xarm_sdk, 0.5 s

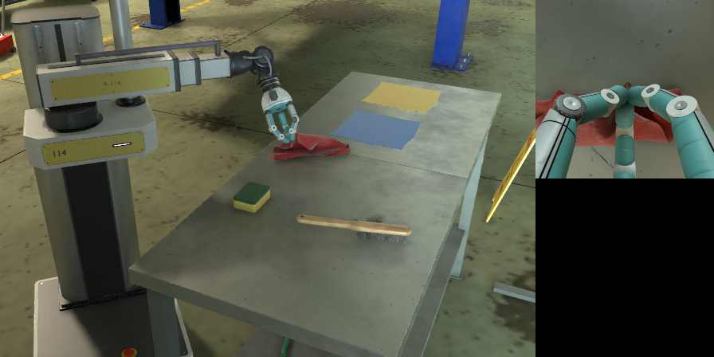R 182 594 70, 61 16 -78, -55 -62 -56, 1, tips 0 -5 146, 6 8 146, -8 5 143. Camera 1637 34 792, -83 28 -48, 32 95 0
arm.set_servo_cartesian([181.7, 593.8, 70.2, -144.2, -16.5, -53.6])
arm.set_gripper_position(4)
arm.move_thumb(0.0, -5.3, 145.7)
arm.move_index(6.1, 7.9, 146.4)
arm.move_middle(-8.3, 4.8, 142.6)

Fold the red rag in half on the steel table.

arm.set_servo_cartesian([229.7, 590.0, 58.6, -147.6, -14.1, -52.6])
arm.set_gripper_position(196)
arm.move_thumb(0.0, 21.8, 125.9)
arm.move_index(-25.8, -14.6, 114.9)
arm.move_middle(19.0, -10.7, 119.6)
